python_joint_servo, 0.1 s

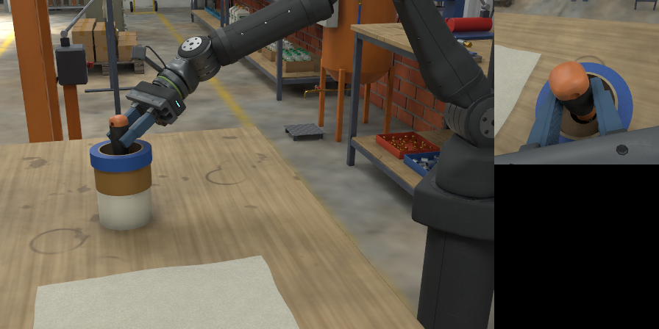R joints 50 42 72 68 32 95, 600 -512 164, 82 -21 -53, -25 -97 0, 33. Camera 1372 234 515, -79 -49 -36, -52 85 0
arm.servo_j([0.864, 0.731, 1.262, 1.193, 0.552, 1.660])
arm.gripper.move(0.033)

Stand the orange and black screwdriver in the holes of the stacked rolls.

arm.gripper.move(0.060)
